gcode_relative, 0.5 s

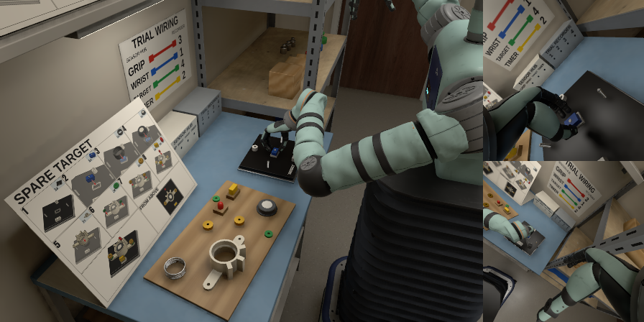R 267 -184 434, -34 7 -94, 92 -19 -34, 81, tips 13 -10 103, 18 89 104, 3 90 105. L 474 -27 47, 0 0 -100, -100 0 0, 22, tips 12 -22 105, 20 -56 106, 5 -57 105. Base. Camera 274 894 712, 26 -75 -61, -95 -32 0

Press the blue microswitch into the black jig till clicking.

T2 G91 G1 X-0.8 Y0.0 Z6.3 A-0.1 B0.5 C0.0 S17.4
T2 M100 (thumb) 0.1 -3.9 0.0
T2 M100 (index) 0.0 4.4 0.0
T2 M100 (middle) 0.0 2.7 0.0
